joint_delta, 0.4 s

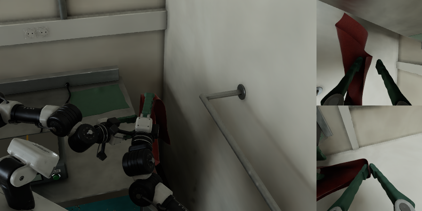R joints 96 17 -74 113 45 -49 -61, 714 30 1186, 89 39 24, -20 -14 97, 2. L joints 119 33 -83 118 -46 -64 120, 730 87 1040, 92 -24 -31, 28 95 11, 45. Torso joints 327. Camera -129 -471 1878, 70 39 -59, 49 -87 2

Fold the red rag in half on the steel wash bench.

R499501500499500502501498 L499489478477552486486500 T501
